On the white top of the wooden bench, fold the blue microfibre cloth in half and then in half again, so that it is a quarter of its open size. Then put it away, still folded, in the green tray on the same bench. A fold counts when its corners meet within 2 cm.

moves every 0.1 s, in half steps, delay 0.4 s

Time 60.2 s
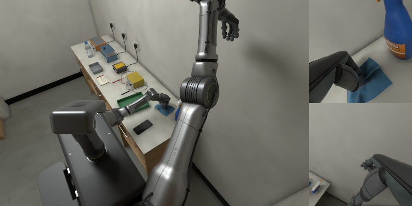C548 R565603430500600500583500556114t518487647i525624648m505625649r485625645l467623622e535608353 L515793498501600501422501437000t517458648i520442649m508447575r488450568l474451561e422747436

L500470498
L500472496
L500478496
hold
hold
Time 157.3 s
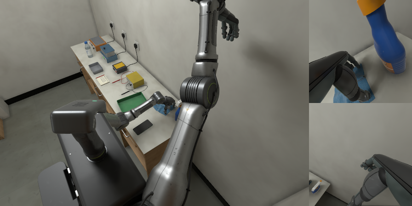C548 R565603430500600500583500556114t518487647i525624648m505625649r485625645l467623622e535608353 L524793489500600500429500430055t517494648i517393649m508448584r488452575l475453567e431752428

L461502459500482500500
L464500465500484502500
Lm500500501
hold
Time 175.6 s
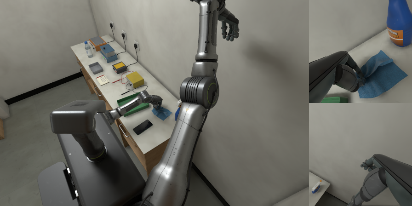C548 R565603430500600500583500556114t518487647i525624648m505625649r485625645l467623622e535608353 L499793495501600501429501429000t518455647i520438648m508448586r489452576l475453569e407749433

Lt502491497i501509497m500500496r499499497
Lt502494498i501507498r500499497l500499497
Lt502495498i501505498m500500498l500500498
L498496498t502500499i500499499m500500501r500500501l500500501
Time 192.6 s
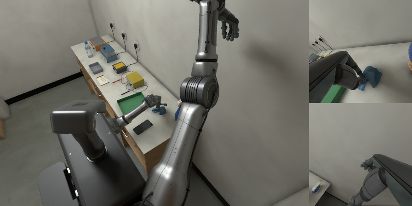C548 R565603430500600500583500556114t518487647i525624648m505625649r485625645l467623622e535608353 L502783485504600504480504402000t518454648i519436650m508448587r488452577l475454569e420757420

L502518486
hold
hold
hold
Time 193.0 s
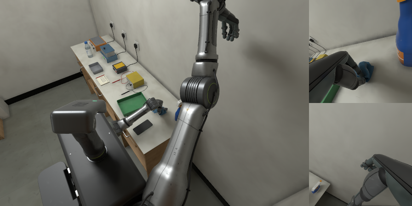C548 R565603430500600500583500556114t518487647i525624648m505625649r485625645l467623622e535608353 L503791481500600500473500404000t518454648i519436650m508448587r488452577l475454569e421759416

hold
Lt500505500i499495501r500500501l500500501
Lt500516500i499483501m500500501
Lt501523500i499478501r500500501l500500501
Lt500519499i499479499m500500501r500500501
Li499488499
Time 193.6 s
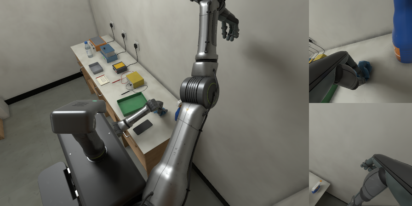C548 R565603430500600500583500556114t518487647i525624648m505625649r485625645l467623622e535608354 L503792480500600500472500404000t518454648i519436650m508448587r488452577l475454569e421759415

Lt500504500
hold
hold
hold
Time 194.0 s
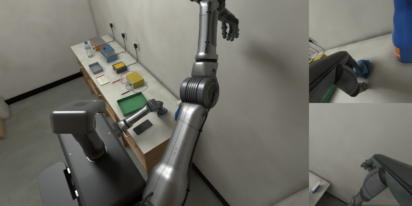C548 R565603430500600500583500556114t518487647i525624648m505625649r485625645l467623622e535608354 L503792480500600500472500404027t518476648i518413650m508448588r488452578l475454571e421759415

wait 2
L497468506
L496438516
L494414532
L490410545
L486418561
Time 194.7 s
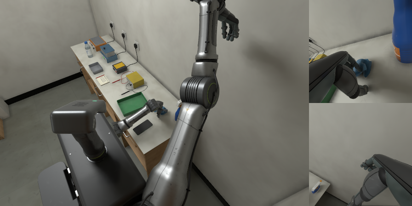C548 R565603430500600500583500556114t518487647i525624648m505625649r485625645l467623622e535608353 L503792480500600500472500404031t518478648i518410650m508448588r488452578l475454571e421759416

L485432569
L487454553
hold
hold
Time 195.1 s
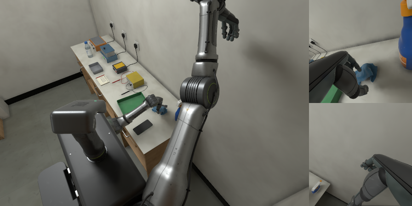C548 R565603430500600500583500556114t518487647i525624648m505625649r485625645l467623622e535608353 L502781484500600500472500404031t518478648i518410650m508448588r488452578l475454571e421755423

L500494500
hold
hold
hold
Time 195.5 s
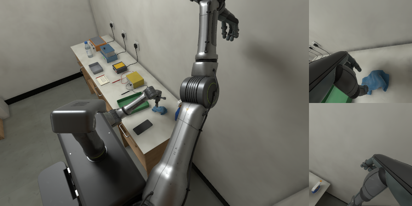C548 R565603430500600500583500556114t518487647i525624648m505625649r485625645l467623622e535608353 L500773494500600500472500404031t518478648i518410650m508448588r488452578l475454571e418748435

hold
hold
L500498498
hold
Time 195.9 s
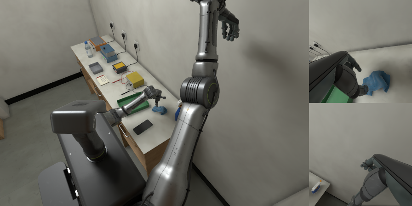C548 R566603430500600500583500556114t518487647i525624648m505625649r485625645l467623622e535608353 L500773494500600500472500404031t518478648i518410650m508448588r488452578l475454571e419748435

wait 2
L493512505500514500500t500496500i500503500
L488526515500528500500t500492500i500507500
L481540524500538500500t500490500i500510500
L480546528500540498500t500489500i500511500
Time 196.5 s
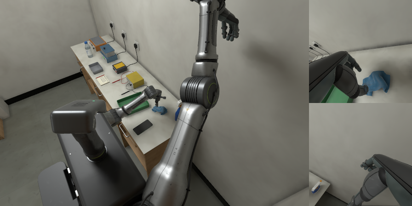C548 R565603430500600500583500556114t518487647i525624648m505625649r485625645l467623622e535608353 L500773494500600500472500404031t518478648i518410650m508448588r488452578l475454571e419748435

L481558524500538498500t500489500i501511500
L485562520500532498500t500489500i501511500
L491550511t500496500
L495528505502510498500t500496500i501506500
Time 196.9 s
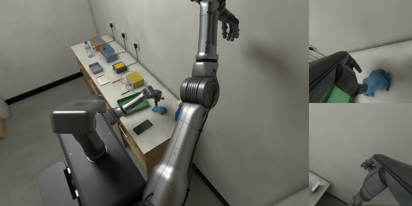C548 R565603430500600500583500556114t518487647i525624648m505625649r485625645l467623622e535608353 L499777497499600500459500409019t518470648i518418650m508448588r488452578l475454571e412747437

L498508500502504498500t500497499i501505499
Lt501489496i502511496m500500498r500500498l500499498
Lt500498500i500501500m500500501r500500501l500500501
Lm500500501r500500501l500500501
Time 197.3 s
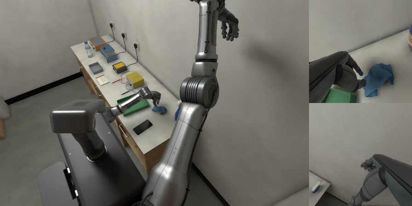C548 R565603430500600500583500556114t518487647i525624648m505625649r485625645l467623622e535608353 L497786500499600500445499416003t518459648i519429650m508448588r488452578l475454571e408746437

Lr500500501
hold
L498504498
L496516498
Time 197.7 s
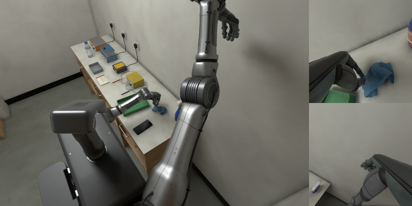C548 R565603430500600500583500556114t518487647i525624648m505625649r485625645l467623622e535608353 L497787500500600500444500417000t518454647i520435649m508448588r488452578l474453570e407747436

L496524498
L496526498
L498522498
L498516498
L500510496
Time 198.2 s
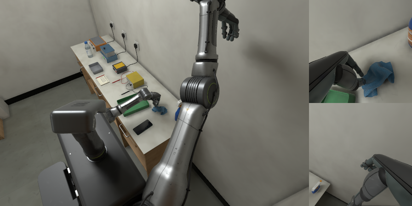C548 R565603430500600500583500556114t518487647i525624648m505625649r485625645l467623622e535608353 L496789500500600500444500417000t518456648i519433650m508448589r488452579l474454571e407747436

hold
hold
hold
L498500498i499499500
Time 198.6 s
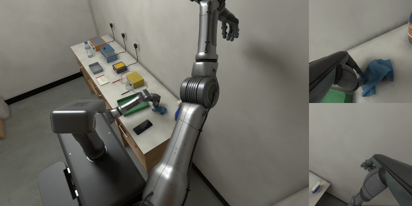C548 R565603430500600500583500556114t518487647i525624648m505625649r485625645l467623622e535608353 L496793500500600500444500417000t518456648i519433650m508448589r488452579l474454571e408748434

hold
L500500502
L501500520500498500500
L503500543500496500500
L505500559t500499499
L506500567500494500500
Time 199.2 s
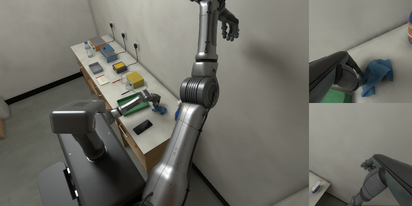C548 R565603430500600500583500556114t518487647i525624648m505625649r485625645l467623622e535608353 L496793500500600500444501417000t518456648i519433649m508448589r488452579l474454571e408748434

L505500569
L505500571502494500500i499497500
L505500571502494498500
L505498571502494498500
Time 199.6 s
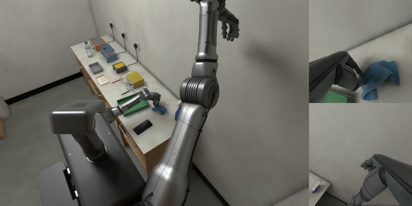C548 R565603430500600500583500556114t518487647i525624648m505625649r485625645l467623622e535608353 L497793507500600500445500417000t518456648i519434649m508448589r488452579l474454571e411745439

L505498571502494500500t499501500
L505498571500494500500t500496499i501504499m500500498r500500499l501500499
L505498569500494500500t501490497i502510497m500500496r500500496l501500497
L505498569502494500500t502485495i503514495
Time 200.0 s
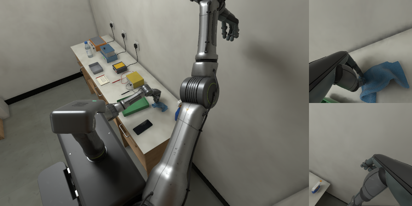C548 R565603430500600500583500556114t518487647i525624648m505625649r485625645l467623622e535608353 L498793518501600500447500415000t518455647i519434649m508448589r488452579l474454571e416740445

L505498569502494500500t501489496i501510496m500500496r500500496l501500497
L504496565502494500500t501492497i501507497m500500496r500500497l501499497
L502496547t501493498i501506498m500500496r500500497l501499497
Lt501494498i501505498m500500496r500500497l500499497
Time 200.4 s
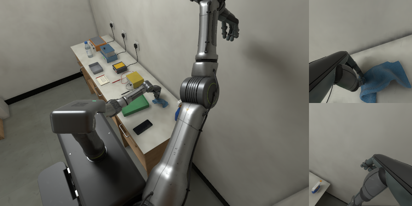C548 R565603430500600500583500556114t518487647i525624648m505625649r485625645l467623622e535608353 L499793530500600499450500413000t519451646i520439647m508448586r488452576l475453569e422735450

Lm500500496r500499497l500500497
Lt501495499i500504499m500500496r500499497l500500497
Lt501496499i500503499m500500497r500499497l500499497
Lm500499497r500499497
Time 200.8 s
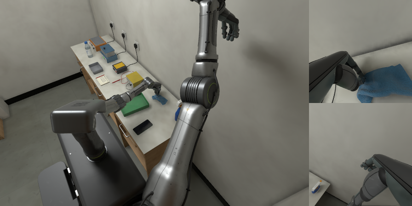C548 R566603430500600500583500556114t518487647i525624648m505625649r485625645l467623622e535608353 L500793540500600499452500412000t518451646i521438647m508448581r488452573l475453565e429730454

Lt500497499i500502499
L503484490t501500500i500500501m500499501r499498500l500499501
L511458477i500499500m500500503r499499502l500500502
L521440458t501501500i500499500m500501505r500500504l500501503
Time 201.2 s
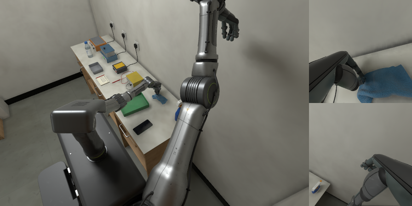C548 R565603430500600500583500556114t518487647i525624648m505625649r485625645l467623622e535608353 L500793541500600500453500412000t518452647i520438648m508448577r489451569l475452562e429730454

L532436438t500504501i499496501m499501512r500502510l501503509
L540452420500502500500r500502509l501502508
L547470411498504500500
L552486408498506500500
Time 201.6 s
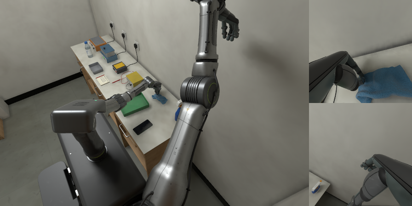C548 R566603430500600499583500556114t518487647i525624648m505625649r485625645l467623622e535608353 L501790539500600500453500412000t518452647i520436648m508447578r488450569l474451563e427730454

L552500406498508502500
L542506419
L527504447500506500500
L511500473
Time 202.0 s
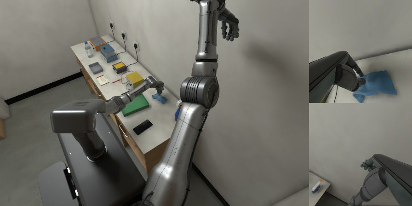C548 R565603430500600500583500556114t518487647i525624648m505625649r485625645l467623622e535608353 L507783528501600501452501412000t518456648i519433650m507448589r488452579l475454571e427735450

hold
hold
hold
L498506502500512500500
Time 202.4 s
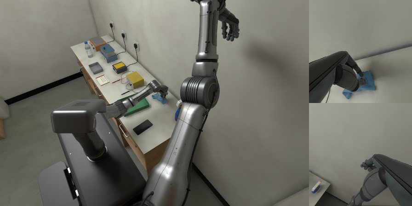C548 R566603430500600500583500556114t518487647i525624648m505625649r485625645l467623622e535608353 L514784516500600500449500414000t518456648i519433650m507448589r488452579l475454571e429740444

L495516505500522500500
L491528509500530500500
L491538509500530500500
L493536505500522500500
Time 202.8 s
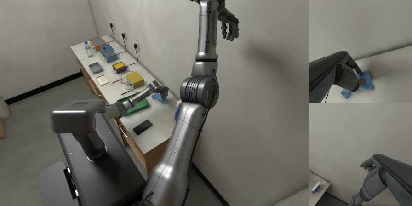C548 R565603430500600500583500556114t518487647i525624648m505625649r485625645l467623622e535608353 L514784516500600500448500414000t518456648i519433650m507448589r488452579l475454571e429740445

L496530500
L498520498
L499512496
L499506496
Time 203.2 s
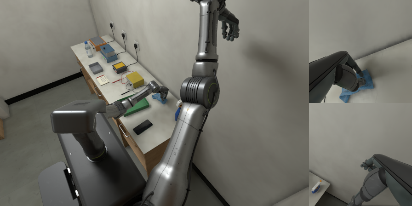C548 R565603430500600500583500556114t518487647i525624648m505625649r485625645l467623622e535608353 L513789517500600500436500423000t518456648i519433650m507448589r488452579l475454571e427739446

hold
hold
hold
L505502474500508500500
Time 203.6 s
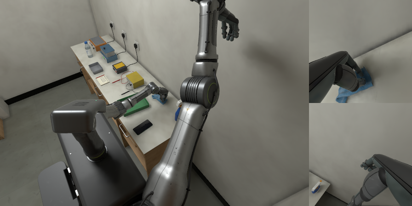C548 R565603430500600500583500556114t518487647i525624648m505625649r485625645l467623622e535608353 L513793518500600500433500426000t518456648i519433650m507448589r488452579l475454571e427739445

L510502453500514500500
L514502433498520500500
L515502427498522500500
L517502426498524500500
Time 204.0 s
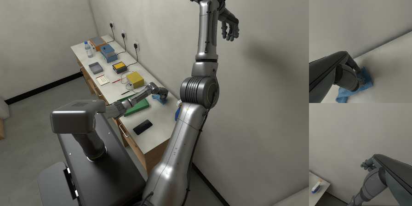C548 R565603430500600500583500556114t518487647i525624648m505625649r485625645l467623622e535608354 L513793517500600500433500426000t518456648i519433650m507448589r488452579l475454571e427739445

L515502425498524500500
L516502423498524500500
L516502423498524502500
L514502423500526502500
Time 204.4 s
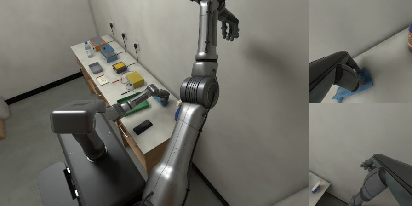C548 R565603430500600500583500556114t518487647i525624648m505625649r485625645l467623622e535608353 L516793507501600500425501434000t518456648i519433650m507448589r488452579l475454571e425743441

L514502423500526502500i500500499
L513502425498526500500
L513500429498524500500i500499500
L509500447498518500500
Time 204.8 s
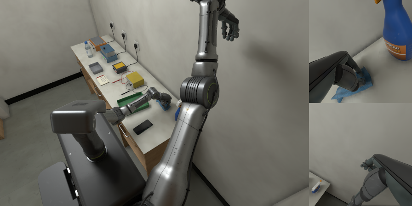C548 R565603430500600500583500556114t518487647i525624648m505625649r485625645l467623622e535608353 L519793496501600500417501445000t518456648i519433650m507448589r488452579l475454571e424747436

hold
hold
hold
hold
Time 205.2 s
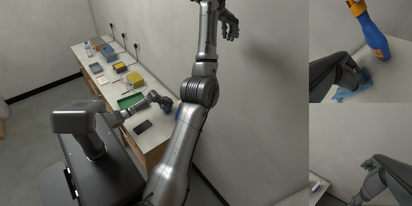C548 R565603430500600500583500556114t518487647i525624648m505625649r485625645l467623622e535608353 L521793486501600500410501456000t517456648i519433649m507448589r488452579l475454571e424750432

hold
L500484496t501500501
L500470496500500502500i500499501
L500468496500500502500
hold
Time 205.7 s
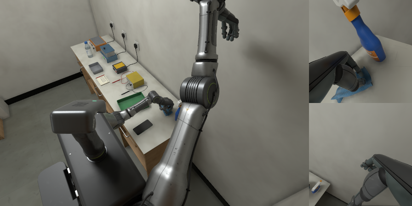C548 R565603430500600500583500556114t518487647i525624648m505625649r485625645l467623622e535608353 L521793484501600500409501458000t518456648i519433649m507448589r488452579l475454571e424750432

Lt500500499i500501499
hold
hold
hold
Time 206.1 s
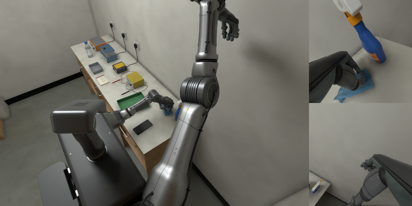C548 R565603430500600500583500556114t518487647i525624648m505625649r485625645l467623622e535608353 L521789484500600500409500458000t518456649i519432650m507448589r488452579l475454571e424749433

L490470519t499502500i499498500
L478446544502498500500t499505500i499494500
L467430568t500509500i499491500
L461436582t500511500i499489500
L456450593t500511500i499488500
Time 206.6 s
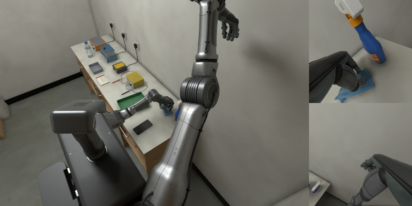C548 R565603430500600500583500556114t518487647i525624648m505625649r485625645l467623622e535608353 L521789484500600499409500458000t518456648i519433649m507448589r488452579l475454571e424749433

L455462599500502500500t500509500i499490500
L455474603500504498500
L458480597
L469486571
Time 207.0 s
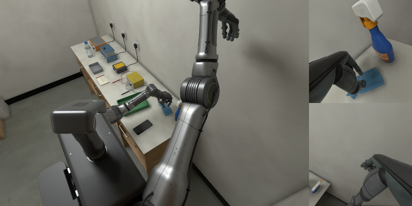C548 R565603430500600500583500556114t518487647i525624648m505625649r485625645l467623622e535608354 L516780495500600500410500457012t518466648i518424649m507448589r488452579l475454571e420741444

L481490538
hold
hold
L498496498
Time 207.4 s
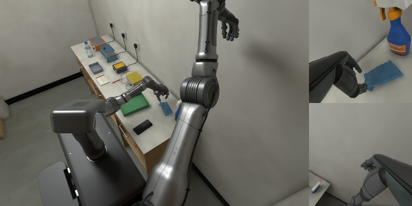C548 R565603430500600500583500556114t518487647i525624648m505625649r485625645l467623622e535608353 L509776511500600500409500459023t518473648i518416649m507448589r488452579l475454571e416732453

hold
L499504490502504496500
L499516474503512490500
L499528460506518483500
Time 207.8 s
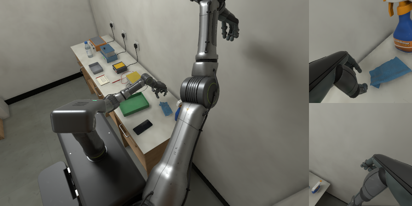C548 R565603430500600500583500556114t518487647i525624648m505625649r485625645l467623622e535608353 L508775514500600500409500459023t518473648i518416649m507448589r488452579l475454571e416731454

L500534452507522479500
L500538454507520477500
L499544458507518477500
L498552468506514481500
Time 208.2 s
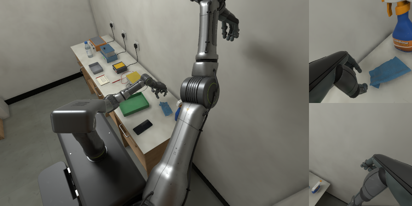C548 R566603430500600500583500556114t518487647i525624648m505625649r485625645l467623622e535608353 L508777512503600501408503462023t518473648i518416649m507448589r488452579l475454571e413733452

L499558480504510486500
L500548488
L499530494
hold
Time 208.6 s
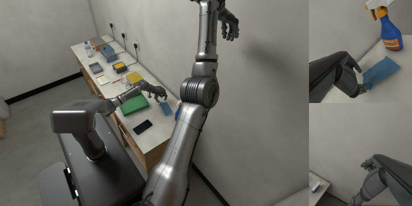C548 R565603430500600500583500556114t518487647i525624648m505625649r485625645l467623622e535608353 L508783506515599504405516473023t518473648i518416649m507448589r488452579l475454571e407738446

hold
hold
hold
hold
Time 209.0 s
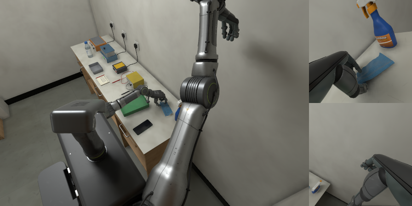C548 R566603430500600500583500556114t518487647i525624648m505625649r485625645l467623622e535608353 L509791504520598505405520476023t518473648i518416649m507448589r488452579l475454571e408741444

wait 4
Lt500497500i500502500
L500496498500500504500t500495500i500503500
L502498498
L502498498499500506500t500496500i500503500
L502500496499500506500t500497500i500503500
L502498498499500506500t500497500i500503500
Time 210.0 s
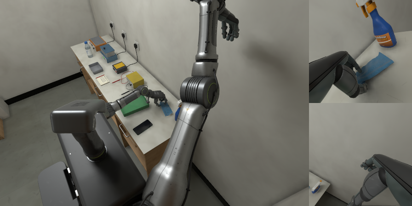C548 R565603430500600500583500556114t518487647i525624648m505625649r485625645l467623622e535608353 L509791504520598505405520476022t518472648i518416649m507448589r488452579l475454571e408740444

L500498498t500497500i500503500
L500498498t500497500i500503500
Lt500497500i500503500
Lt500497500i500503500
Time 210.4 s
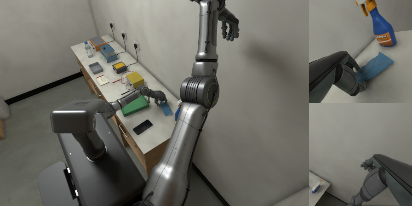C548 R565603430500600500583500556114t518487647i525624648m505625649r485625645l467623622e535608353 L509791504517598504404517476015t518467648i518419649m507448589r488452579l475454571e410740444

Lt500497500i500504500
Lt500497500
Lt500497500i500504500
Lt500497500i500504500
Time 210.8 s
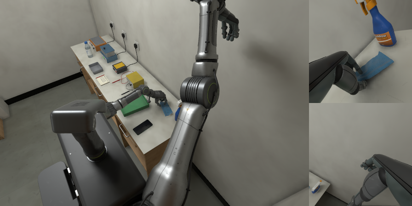C548 R565603430500600500583500556114t518487647i525624648m505625649r485625645l467623622e535608353 L509792504515599504404516476010t518463648i519422649m507448589r488452579l475454571e410740445

Lt499497500i500504500
Lt499497500i500504500
Lt499497500i500504500
Lt500496500i500504500
